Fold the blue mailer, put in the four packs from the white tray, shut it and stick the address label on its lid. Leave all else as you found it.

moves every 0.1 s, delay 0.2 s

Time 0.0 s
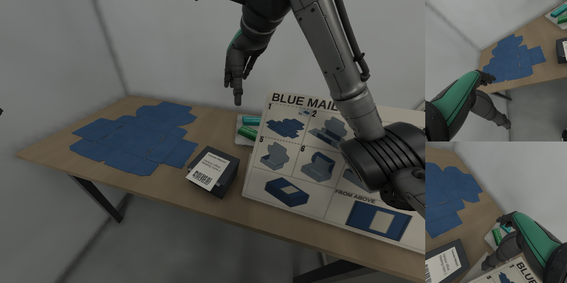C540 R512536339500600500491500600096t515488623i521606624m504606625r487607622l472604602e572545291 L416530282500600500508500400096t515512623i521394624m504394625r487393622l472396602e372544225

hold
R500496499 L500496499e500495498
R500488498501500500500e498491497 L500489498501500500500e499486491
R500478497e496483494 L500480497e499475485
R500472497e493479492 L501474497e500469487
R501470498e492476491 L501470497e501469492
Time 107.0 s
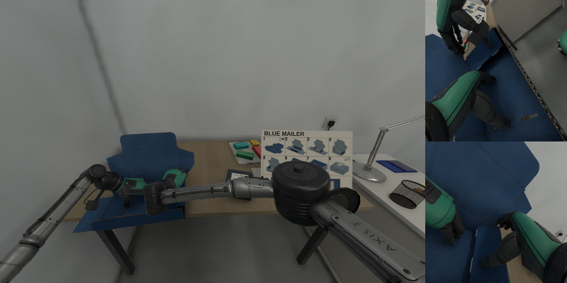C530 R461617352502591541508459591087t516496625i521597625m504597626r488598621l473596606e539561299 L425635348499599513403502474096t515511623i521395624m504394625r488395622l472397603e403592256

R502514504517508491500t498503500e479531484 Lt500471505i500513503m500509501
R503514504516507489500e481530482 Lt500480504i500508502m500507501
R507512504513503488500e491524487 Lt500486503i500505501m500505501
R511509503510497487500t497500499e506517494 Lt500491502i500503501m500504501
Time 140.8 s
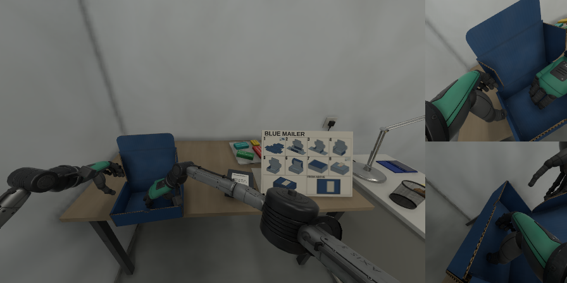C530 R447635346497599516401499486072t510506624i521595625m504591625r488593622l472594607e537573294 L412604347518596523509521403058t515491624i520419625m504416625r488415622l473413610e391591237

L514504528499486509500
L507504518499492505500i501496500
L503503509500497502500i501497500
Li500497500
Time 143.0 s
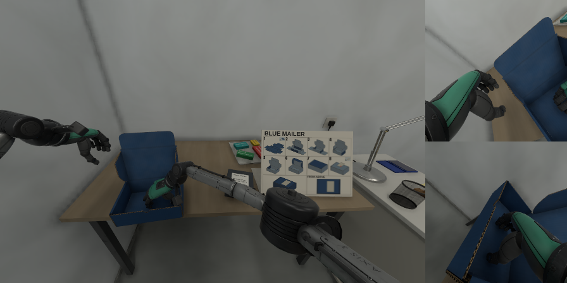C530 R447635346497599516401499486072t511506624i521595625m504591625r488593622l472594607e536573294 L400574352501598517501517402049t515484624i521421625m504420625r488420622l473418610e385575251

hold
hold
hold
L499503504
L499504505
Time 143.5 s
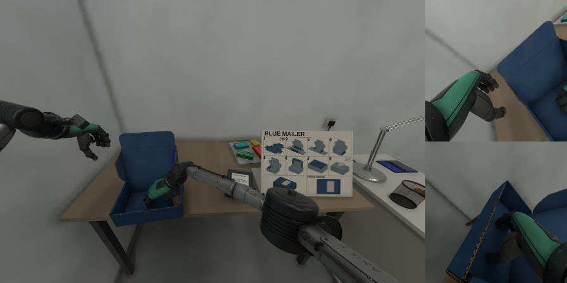C530 R447635346497599516401499486072t510506624i521595625m504591625r488593622l472594607e536573294 L400573353500598518501518402049t515485624i521421625m504420625r488420622l473418610e385575251

hold
hold
hold
L503487513500501495500
L508472524500502490500
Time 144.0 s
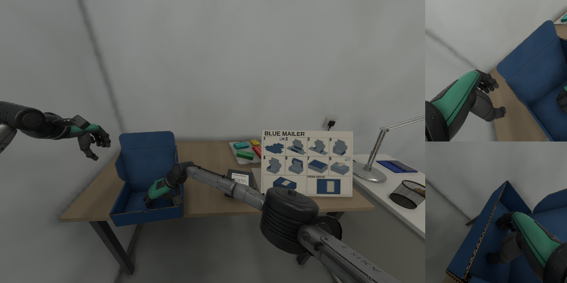C530 R447635346497599516401499486072t510506624i521595625m504591625r488593622l472594607e536573294 L400574353500598518501518402049t515485624i521421625m504420625r488420622l473418610e386575251

L514466534500503487500
L518474538499503487500r500502500l500501500
L521482538500502488500t501495500i500502500m500501500
L522491535500502489500t500498500m500502500l500500499
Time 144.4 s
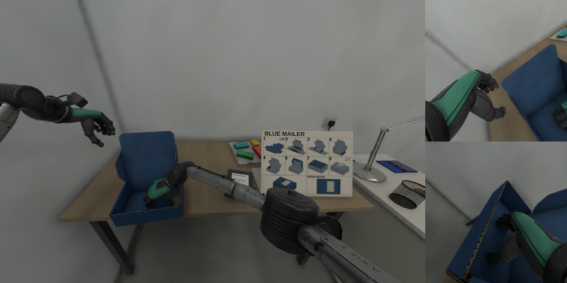C530 R447635346497599516401499486072t510506624i521595625m504591625r488593622l472594607e536573294 L405562363516597517500518402049t515485624i521421625m504420625r488420622l473418610e392569265

L522507525501501492500t500495500i500505500m500505500r500505500l500503500
L521522514t500494500i500507500m500507500r500508500l500506500
L515531506t500490500i500510500m500511500r500511500l500511500
L508530503t501491499i500504500m500502500r500505500l500507500
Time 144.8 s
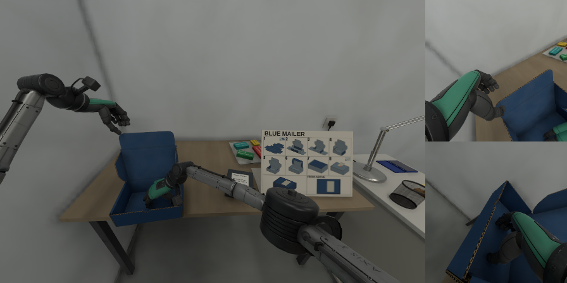C530 R447635346497599516401499486072t510506624i521595625m504591625r488593622l472594607e536573294 L415562372527595517500518402040t515480624i521426625m504425625r488425622l473422609e399568271

L503521502t500501500m500501500l500499500
Lt500499500i500502500m500503500r500502500l500502500
Lt501491498i500507499m500505499l500503500
L499503504t500500501i500502500m500502500l500501500
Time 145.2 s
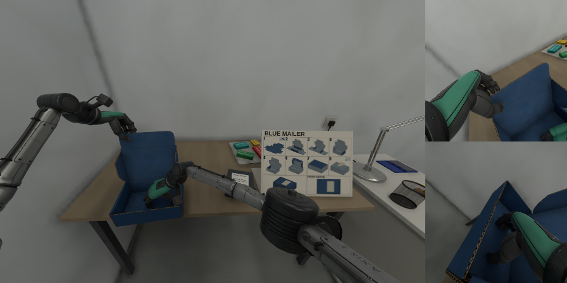C530 R447635346497599516401499486072t510506624i521595625m504591625r488593622l472594607e537573294 L417570372527595518501519402030t515475624i521431625m504430625r488431622l473427609e399573269

Lt500498501i500505500m500505500r500505500l500504500
Lt499500501r500505500l500505500
Lt500496500i500504500m500505500r500505500
Lt500495500i500505500m500505500r500505500l500505500
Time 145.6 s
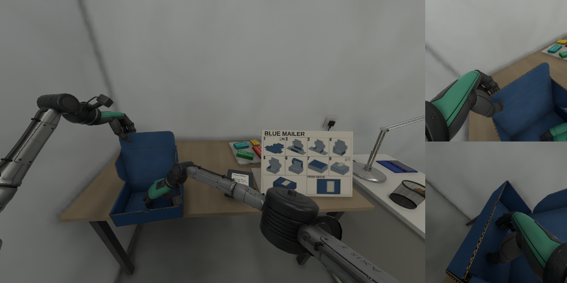C530 R447635346497599516401499486072t510506624i521595625m504591625r488593622l472594607e536573294 L417570373527595518501519402021t515472625i521437625m504436625r488436622l472432609e399573269

Lt500496500i500505500m500505500r500505500l500506500
Lt500496500i500505500m500505500r500505500l500506500
Lt500495500i500505500m500505500r500505500l500506500
Li500505500m500505500r500505500l500506500
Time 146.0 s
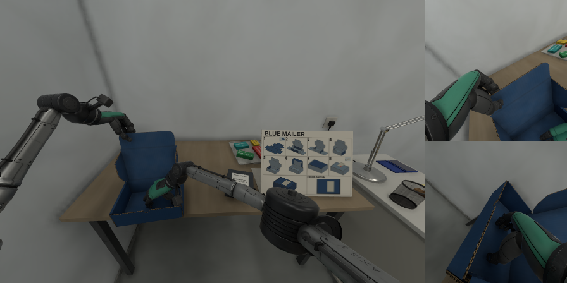C530 R447635346497599516401499486072t510506624i521595625m504591625r488593622l472594607e536573294 L417570373527595518501519402010t515466624i521442625m504441625r488442622l472439610e399573269

Lt500495500i500505500m500505500r500505500l500506500
Lt499495500i500505500m500505500
Lt500491497i500505498m500502499r500504500l500504500
Lt502477490i499513494m500504497
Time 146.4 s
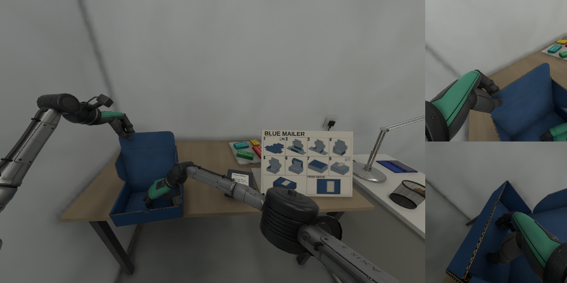C530 R447635346497599516401499486072t510506624i521595625m504591625r488593622l472594607e536573294 L417570373527595518501519402001t515463625i521446626m504447625r488448622l472446610e399573269

Lt505465480i498520489m501507495
L500502501t505465480i498521489
L502502490505500499500t504466481i498524488m501510495r500503499l500502500
L504503476511500500500t503468482i497525488r501506497
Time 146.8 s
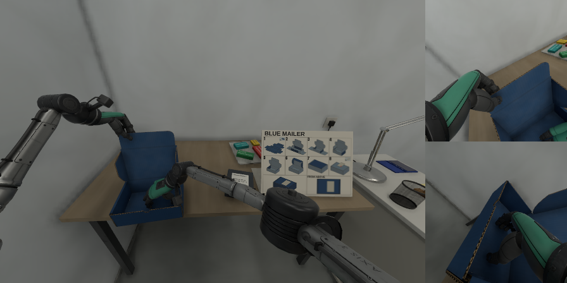C530 R447635346497599516401499486072t511506624i521595625m504591625r488593622l472594607e537573294 L417570372527595518501518402000t517458623i522445626m505448624r488450622l472448610e399573269

L505505467515500500500
L504507467515501500500r501506497
L504509472515501500500
L503511477516500500500
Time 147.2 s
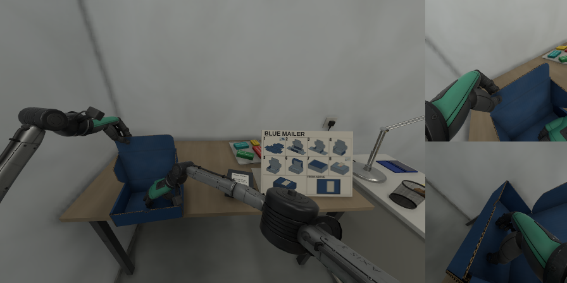C530 R447635346497599516401499486072t510506624i521595625m504591625r488593622l472594607e536573294 L419570361527590535501537407000t516458623i521446626m505448624r488451622l472450610e392583254

L502512482517500500500
L502513485518500500500
L502514488518500500500
L501515490517500499500
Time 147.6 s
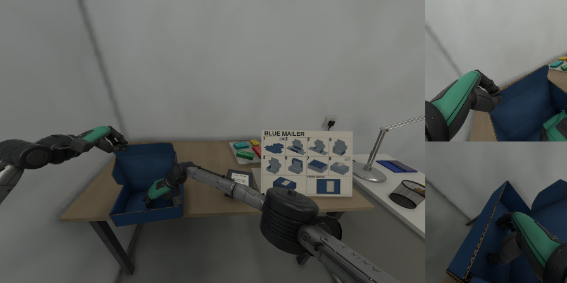C530 R446635346497599516401499486072t510506624i520595625m504591625r488593622l472594607e536573294 L420572353526578557500559419000t516458623i521446626m505448624r487451622l472450610e391592236

L500515494517501499500
L499516499518501500500
L498518503518500500500
L497521507517500499500
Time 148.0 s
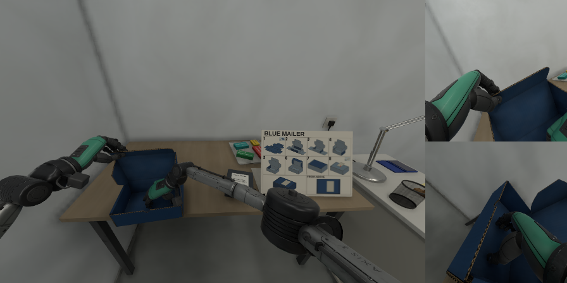C530 R446635346497598517401499486072t510506624i520595625m504591625r488593622l472594607e537573295 L421574350526561575499578437000t516459623i521446626m505448624r487451622l472450610e395599224

L497525513517500499500
L495528519517500499500r502507497l501502499
L495531523516499499500
L495531524515499499500
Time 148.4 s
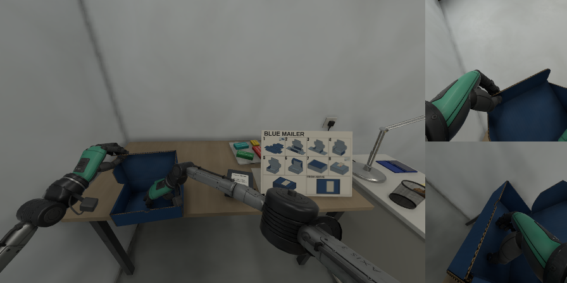C530 R447635346497599517401499486072t510506624i520595625m504591625r488593622l472594607e536573295 L420578353526539589498592461000t516459624i521447626m505448624r487449622l472450610e392597221

L495532525515500499500t504465481i498521489m500509496r502508496l501501499
L496531525513501499500i498519490
L497525519507501498500
Lt503472487i498514493m500507497r501507497
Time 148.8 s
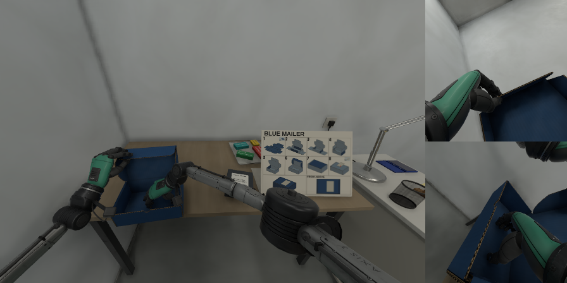C530 R447635346497599516401499486072t510507624i520596625m504591625r488593622l472594607e536573295 L419585360525516596498599484000t515461624i521449625m505447624r488447622l472449609e391595231

L500515505t501490497i499505498m500503499r500503499l500501500
L500514504496501499500t500501500i500499500m500501500r500501500l500501500
Lt501501500m500499500r501500500l500499500
L499510505t501501500i501498500r501500500l499498500
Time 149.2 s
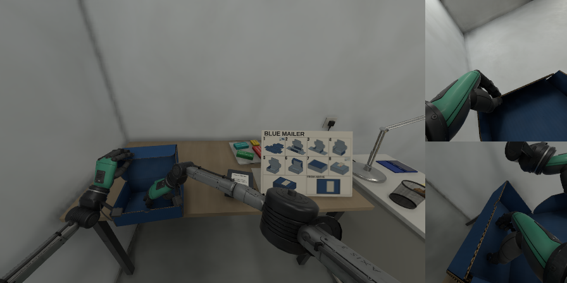C530 R447635346497599516401499486072t510506624i520595625m504591625r488593622l472594607e536573295 L419587362525512596498599488001t514463625i520448625m505446625r487445623l471448610e393595233

Lt501500499i500498500m500499499r500499499l501499499
Lt501504499i500492500m500495499r500495500l500495499
Lt501511499i500487500m500490499r500490499l501481499
Lt500510500m500487500r500490499l502483499
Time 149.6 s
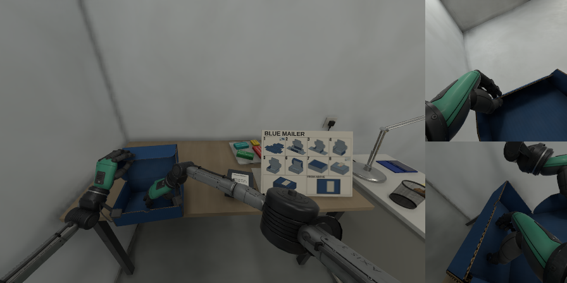C530 R447635346497599516401499486072t510506624i520595625m504591625r488593622l472594607e537573294 L419588362526514596498599486006t515465624i521445625m505443625r487442623l471445609e393595232

Lt500506500m500488500r501491498l501487499
Lm499492500r500493497l501497500
Lm499498500l500501500
L500503503498500500500t500503501i500497500r500496499l500499501
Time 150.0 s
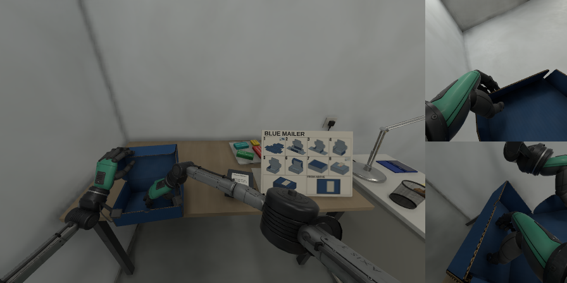C530 R447635346497599516401499486072t510506624i521595625m504591625r488593622l472594607e537573294 L419588362526514596499599486029t515474624i521431626m504428625r488429621l473428609e393595232

L501493493493500500500t500504501i500496500m500500501r500499501l500497500
L502481482488500500500t500504500i500496499r500500502l500496500
L502474477484500499500t500505499i499494499m500496500r500498501l500495500
L502473481483500499500t500502500i499498500m500499500r500500501l500498500
